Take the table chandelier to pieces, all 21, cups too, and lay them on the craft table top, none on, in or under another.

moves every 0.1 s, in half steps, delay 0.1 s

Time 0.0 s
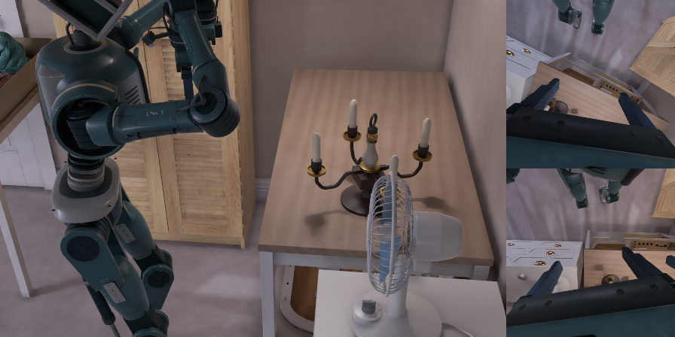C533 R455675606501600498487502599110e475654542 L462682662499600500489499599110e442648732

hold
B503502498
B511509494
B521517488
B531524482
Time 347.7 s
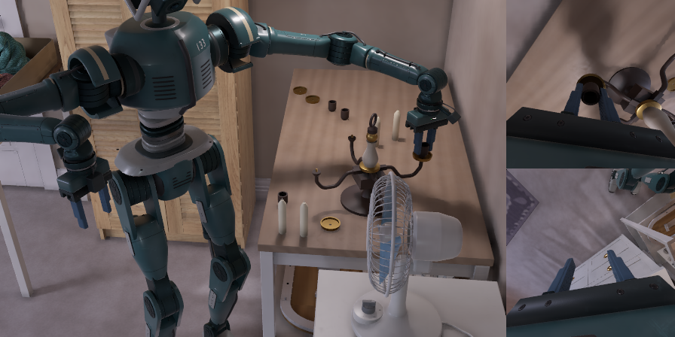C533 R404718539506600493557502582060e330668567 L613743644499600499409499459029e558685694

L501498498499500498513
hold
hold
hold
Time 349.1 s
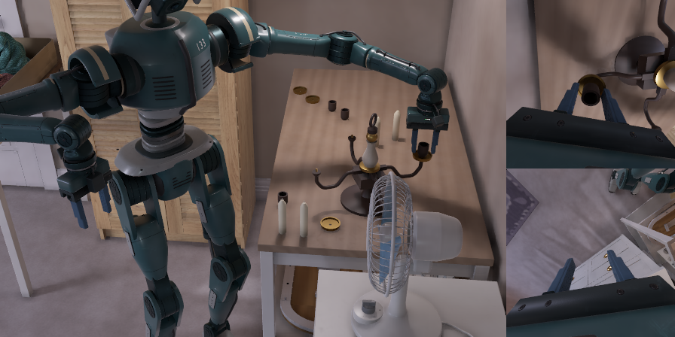C533 R404718539506600493557502582060e330668567 L614743643499600499404499528042e558684695

L500500500500606500500
L500500500500606500500
L500500500500608500500
L500500500500606500500
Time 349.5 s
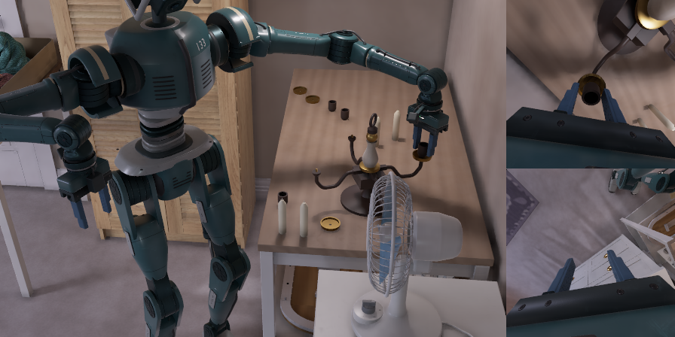C533 R404718539506600493557502582060e330668567 L613743643499600500452499587042e558683695

L500500500500606500500
L500500500500606500500e500492500
L500500500500606500500
L500498500500606500500
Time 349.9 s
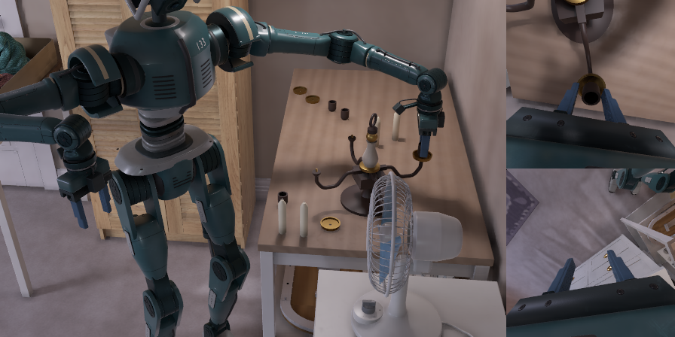C533 R404718539506600493557503582060e330668568 L613743642499600501527500596042e558683695

L500500500500606500500
L500500500500608500500
L500500500500608500500
L500500500500606500500
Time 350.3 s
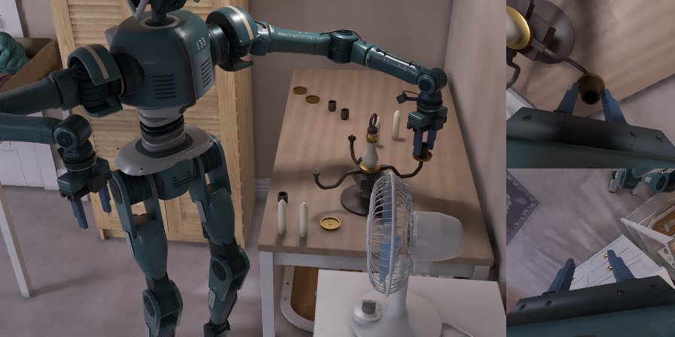C533 R404718539506600493557502582060e330667568 L612743643500600501592500540042e558683695

L500500500500606500500e502492501
L500500500500606500500
L500498500500608500500
L500498500500608500500
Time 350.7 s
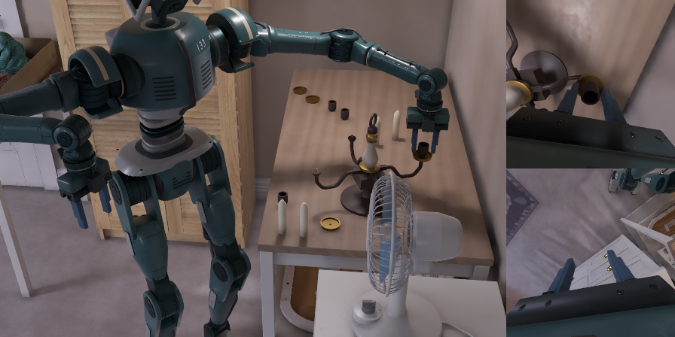C533 R404718539506600493557502582060e330669568 L612743643500600501596500473042e558682695

L500500500500606500500
L500500500500606500500
L500502500500606500500
L500502500500606500500e500494500
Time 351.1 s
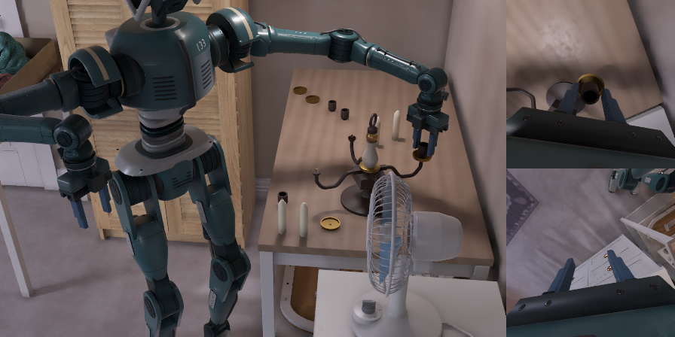C533 R404718539506600493557502582060e330668567 L612743644501600500549500413042e558682694

L500500500500604500500e500492500
L501498502500592500500
L501500502500580500500
L500500500500558500500
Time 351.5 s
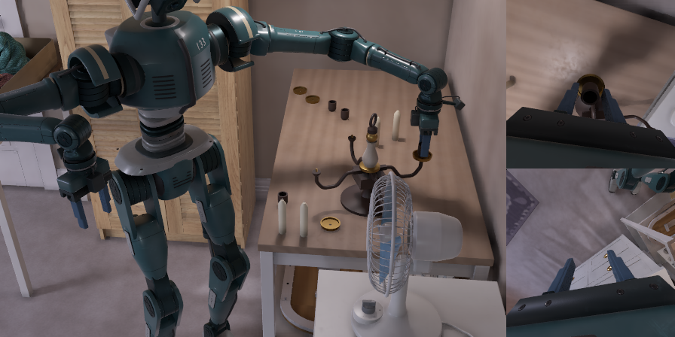C533 R404718539506600493557502582060e330668568 L613743644500600500473500404042e558681694

L500500500500538500500
L500500500500518500500
hold
hold
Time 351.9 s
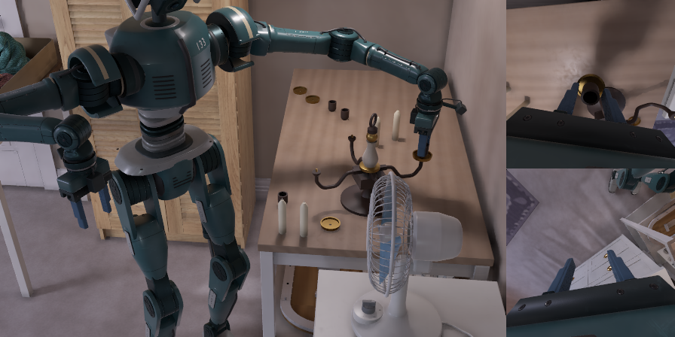C533 R404718539506600493557502582060e330668568 L613743644500600500457500410042e558681694

L500500500498500501496
hold
L500500500500500500496
hold
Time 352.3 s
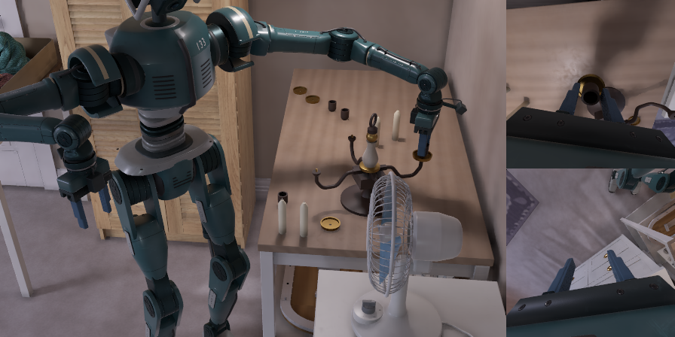C533 R404718539506600493557502582060e330668568 L613743644500600499456499410035e558681695

L500500500500500500496
hold
L500500500500500500496
hold
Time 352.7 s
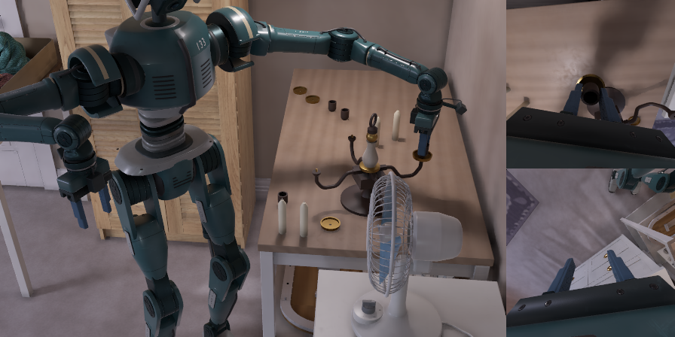C533 R404718539506600493557502582060e330668568 L613743644500600499456499410030e558681695

hold
hold
L500496500500500500496
L500494500
L500494500
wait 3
L500496500500482500500
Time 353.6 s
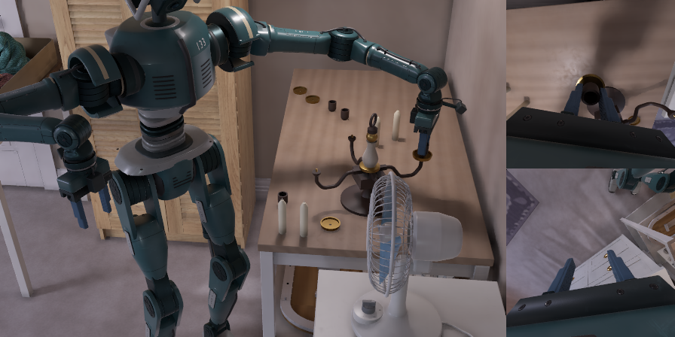C533 R404718539506600493557502582060e330668568 L613743644500600499456499410029e558681695

L500496500500462500500
L500496500500438500500
L501498502500416500500
L500498500500402500500e501496498
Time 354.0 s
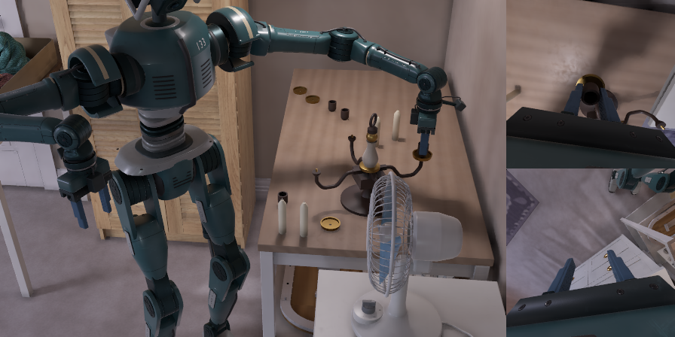C533 R404718539506600493557502582060e330668568 L613742644501600499489500401029e558682695

L502498499500396500500e501496498
L501498498500394500500e501498498
L500498500500394500500
L500496500500394500500
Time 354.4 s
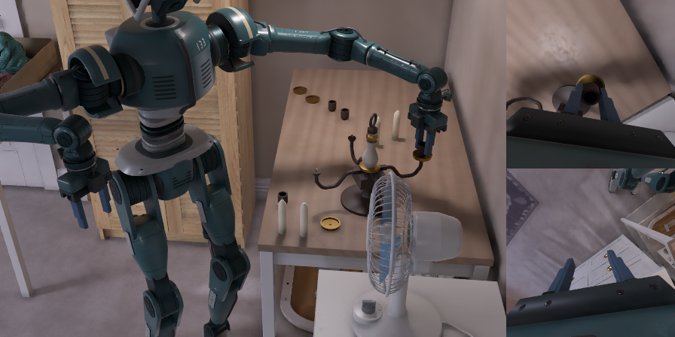C533 R404718539506600493557502582060e330668568 L612743644501600500552500415029e559681695

L501498502500394500500
L500498500500394500500
L502498499499394498500
L502498499499392498500e500496500
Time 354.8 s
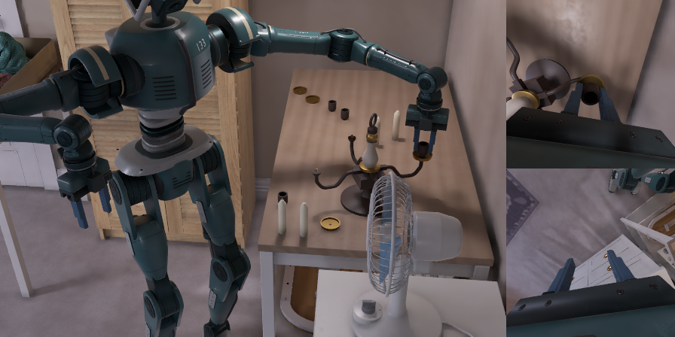C533 R404718539506600493557502582060e330668567 L612742644500600501597500476029e558682695

L502500499500394500500
L502500499499394498500
L502500501499392498500
L502498501499394498500
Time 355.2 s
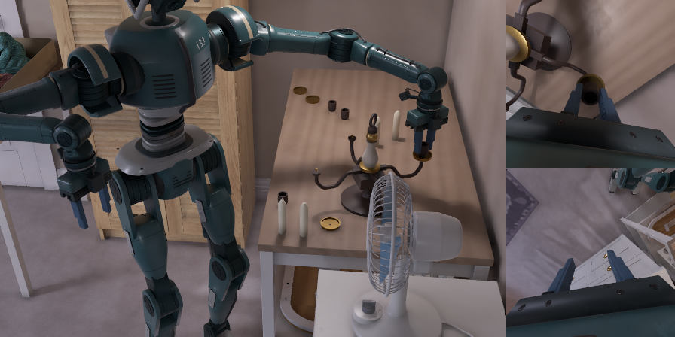C533 R404718539506600493557502582060e330667568 L612742643500600501580500560029e558682695

L502498501499394498500
L502500499500394500500e502498499
L499502498501394502500e501496498
L500500500500394500500
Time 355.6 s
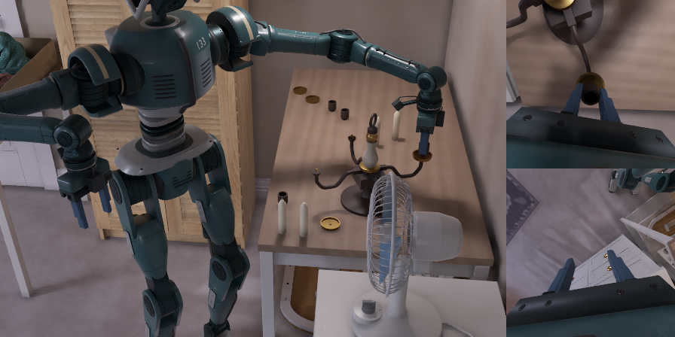C533 R404718539506600493557502582060e330668568 L613742643499600501514500599029e558682695

L500498500500394500500
L500500500500394500500
L500500500500394500500
L498500501500394500500
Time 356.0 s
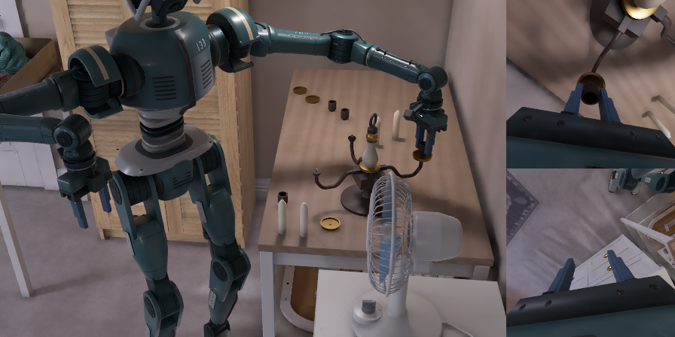C533 R404718539506600493557502582060e330668568 L614742643499600500440499580029e558683695

L500498500500394500500
L500498500500392500500e499496498
L499500498500396500500e499496498
L499500498500406500500e500498500
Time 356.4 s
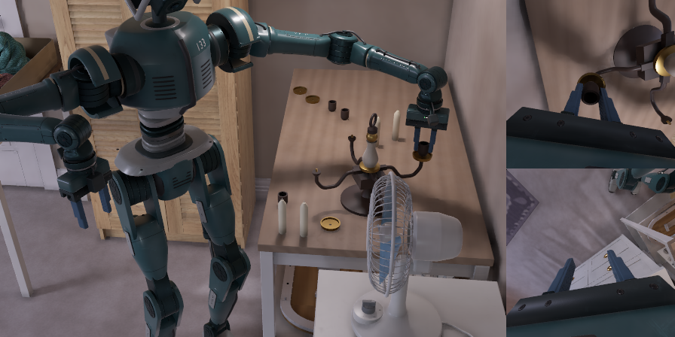C533 R404718539506600493557503582060e330667568 L614742643499600499401499515029e558683695

L500500500500420500500
L500498500500442500500
L500500500500462500500
L500500500500482500500
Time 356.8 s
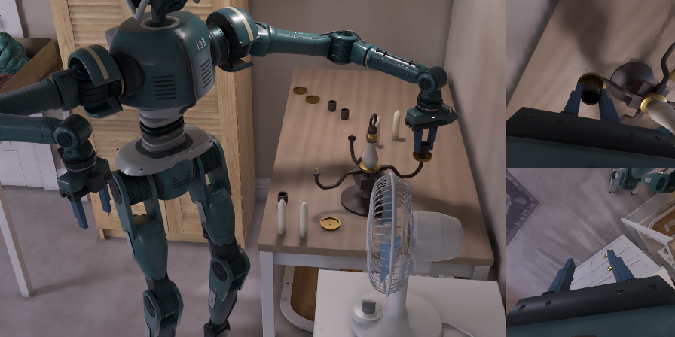C533 R404718539506600493557502582060e330668568 L614742644499600499407499464029e558684694

L500500500500494500500
hold
hold
L500496500
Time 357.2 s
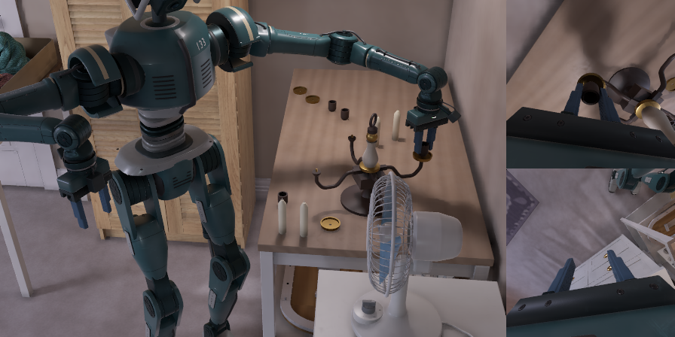C533 R404718539506600493557502582060e330668568 L614742644499600499409499459029e558684694

L500490500
L500488500
L500490500
hold
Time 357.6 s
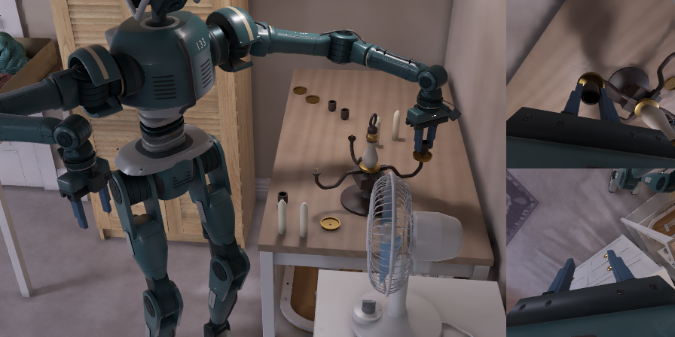C533 R404718539506600493557502582060e330668568 L614741644499600499409499459029e558683695

L500496500
hold
hold
L501492502
